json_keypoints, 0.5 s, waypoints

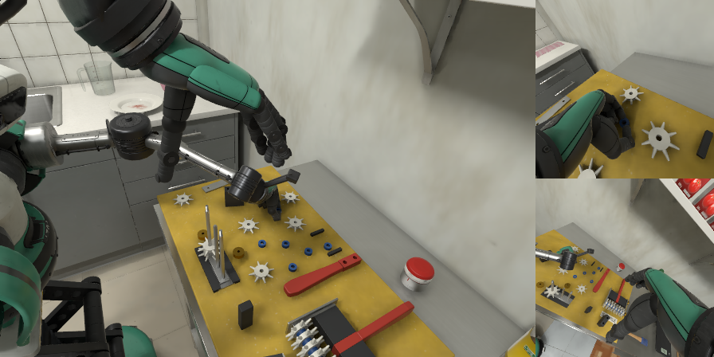R 394 -302 434, 0 0 -100, 100 0 0, 96, tips 15 -12 123, 21 106 124, 4 106 125, -13 107 122, -28 104 102. L 647 -65 52, 33 -18 -93, -50 -87 0, 6, tips 18 -30 107, 18 -59 108, 6 -44 74, -10 -40 66, -21 -39 60. Base. Camera 299 -564 613, 42 69 -59, 87 -49 6
{"right": {"points": [394.1, -302.4, 554.3, 336.0, -302.3, 434.3, 452.0, -302.5, 434.2], "thumb": [14.9, -12.0, 123.1], "index": [21.1, 105.6, 124.2], "middle": [3.9, 106.2, 125.3], "ring": [-12.6, 106.7, 121.6], "little": [-28.2, 104.4, 102.2]}, "left": {"points": [607.6, -43.3, 163.7, 640.0, -76.9, 52.4, 653.2, -54.1, 52.5], "thumb": [18.0, -30.2, 106.6], "index": [18.3, -59.4, 108.4], "middle": [6.5, -43.6, 74.4], "ring": [-9.8, -40.1, 66.3], "little": [-21.4, -38.9, 59.7]}, "base": [0.0, 0.0, 0.000]}

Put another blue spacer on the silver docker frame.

{"right": {"points": [394.6, -302.3, 554.3, 336.5, -302.2, 434.3, 452.5, -302.4, 434.2]}, "left": {"points": [604.7, -43.9, 186.1, 637.9, -75.2, 74.7, 648.3, -58.1, 74.8], "thumb": [18.0, -36.2, 103.6], "index": [19.2, -53.1, 105.4], "middle": [6.5, -43.7, 69.0], "ring": [-9.8, -40.1, 61.0], "little": [-20.3, -40.0, 54.9]}, "base": [0.1, 0.0, 0.000]}
